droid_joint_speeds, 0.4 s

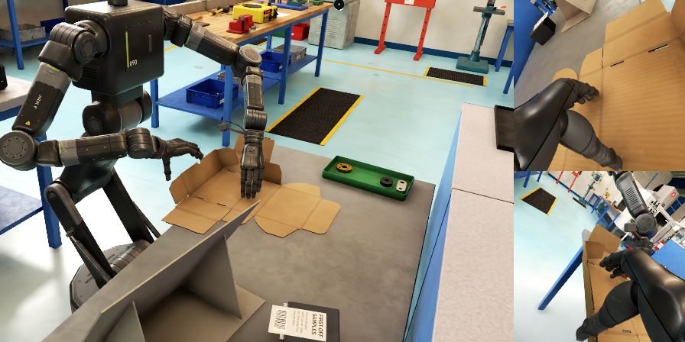R joints -5 44 -24 124 79 -49 -48, 277 -90 93, 8 40 -92, 27 88 40, 96, tips 15 -12 123, 21 105 124, 4 106 125, -13 107 122, -28 104 102. L joints 65 28 -98 84 76 -31 -10, 459 17 21, 1 -2 -100, -39 92 -2, 96, tips 15 12 123, 21 -106 124, 4 -106 125, -13 -107 121, -27 -101 104. Torso joints 376. Base. Camera 983 -1222 776, -33 83 -46, 91 40 8

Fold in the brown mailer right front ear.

[-0.04, -0.16, 0.13, -0.71, 1.10, -0.42, -1.48, 0.00, 0.000, 0.000, 0.000, 0.000, 0.000, 0.000, 0.000, 0.000, 0.000, 0.000, 0.000, 0.000, 0.000, 0.000, 0.000, -0.08, -0.05, 0.00, -0.13, 0.03, 0.06, -0.09, 0.00, 0.000, 0.000, 0.000, 0.000, 0.000, 0.000, 0.000, 0.000, 0.000, 0.000, 0.000, 0.000, 0.000, 0.000, 0.000, -0.001, 0.000, 0.000, 0.000]
